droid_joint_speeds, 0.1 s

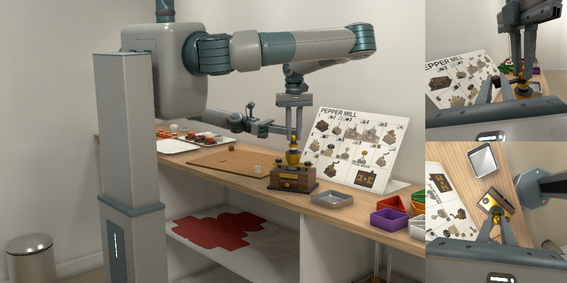R joints 95 33 -109 117 87 -73 -154, 515 -125 200, -1 1 -100, -85 52 1, 23. L joints 49 36 -85 107 113 8 121, 581 -79 202, 40 -91 -8, -91 -41 0, 22. Torso joints 879. Base. Camera -842 -1400 607, 59 78 -22, 79 -61 -3

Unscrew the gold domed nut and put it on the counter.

[0.00, 0.00, 0.00, 0.00, 0.00, 0.00, 0.00, 0.92, 0.00, 0.00, 0.00, 0.00, 0.00, 0.00, 0.00, 0.93, 0.000, 0.000, 0.000, 0.00]
